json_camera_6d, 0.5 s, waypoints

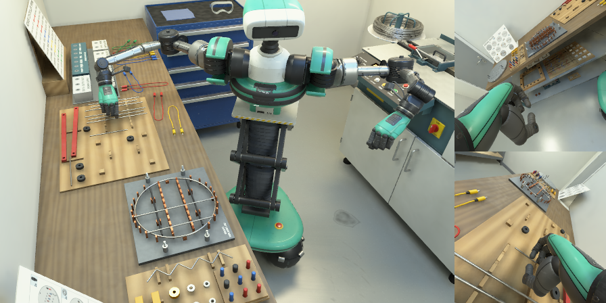R -484 -154 1625, -1 79 62, 36 58 -73, 4, tips 18 33 106, 18 61 108, 7 43 74, -10 41 66, -22 39 59. L 505 -11 1257, -2 78 62, 86 -30 41, 5, tips 18 -32 106, 18 -61 108, 6 -44 74, -10 -41 66, -22 -39 59. Base. Camera 965, 1 -78 -63
{"right": {"position": [-0.484, -0.154, 1.625], "rotation": [0.934, -0.211, 0.287, 0.356, 0.580, -0.733], "gripper": 0.004, "thumb": [0.018, 0.033, 0.106], "index": [0.018, 0.061, 0.108], "middle": [0.007, 0.043, 0.074], "ring": [-0.010, 0.041, 0.066], "little": [-0.022, 0.039, 0.059]}, "left": {"position": [0.505, -0.011, 1.257], "rotation": [-0.505, -0.543, 0.671, 0.863, -0.300, 0.406], "gripper": 0.005, "thumb": [0.018, -0.032, 0.106], "index": [0.018, -0.061, 0.108], "middle": [0.006, -0.044, 0.074], "ring": [-0.010, -0.041, 0.066], "little": [-0.022, -0.039, 0.059]}, "base": [0.000, 0.000, 0.000]}

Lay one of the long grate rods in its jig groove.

{"right": {"position": [-0.489, -0.161, 1.677], "rotation": [0.941, -0.308, 0.139, 0.325, 0.710, -0.624], "gripper": 0.004, "thumb": [0.018, 0.033, 0.106], "index": [0.018, 0.060, 0.108], "middle": [0.007, 0.043, 0.073], "ring": [-0.010, 0.041, 0.066], "little": [-0.022, 0.039, 0.058]}, "left": {"position": [0.505, -0.011, 1.256], "rotation": [-0.505, -0.543, 0.671, 0.863, -0.300, 0.406], "gripper": 0.006, "thumb": [0.018, -0.032, 0.106], "index": [0.018, -0.061, 0.108], "middle": [0.006, -0.043, 0.074], "ring": [-0.010, -0.040, 0.065], "little": [-0.021, -0.040, 0.058]}, "base": [0.000, 0.000, 0.000]}
